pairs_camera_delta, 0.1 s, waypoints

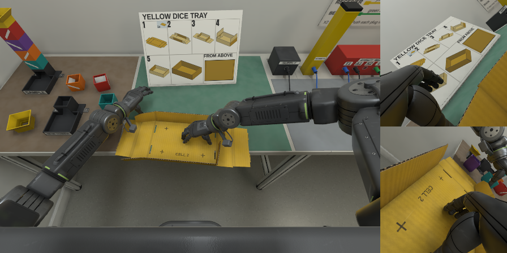R 26 59 689, -2 53 85, -100 -9 3, 81, tips 13 -11 103, 17 88 105, 4 90 106, -10 90 102, -24 88 86. L -180 -97 734, 25 2 97, -38 92 8, 81, tips 13 10 103, 18 -89 104, 4 -90 106, -11 -90 102, -24 -88 86. Base. Head 0 57. Camera 1426, 0 -54 -84

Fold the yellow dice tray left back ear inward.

R: position x=+0 y=+3 z=+4 rotation rx=-0.3 ry=+0.9 rz=+0.2 thumb thumb_x=+1 thumb_y=+0 thumb_z=+0 index index_x=+0 index_y=+2 index_z=+0 middle middle_x=+0 middle_y=-1 middle_z=+1 ring ring_x=+0 ring_y=+0 ring_z=+0 little little_x=+1 little_y=+0 little_z=+0 | L: position x=+1 y=+24 z=-15 rotation rx=+0.0 ry=+0.0 rz=+0.0 grip=-1 thumb thumb_x=+0 thumb_y=-1 thumb_z=+0 index index_x=+0 index_y=-1 index_z=+0 middle middle_x=+0 middle_y=+1 middle_z=+0 ring ring_x=+0 ring_y=+0 ring_z=+0 | base forward=+0 left=+0 turn_left=+0.0 | head pan=+0.9 tilt=-0.4
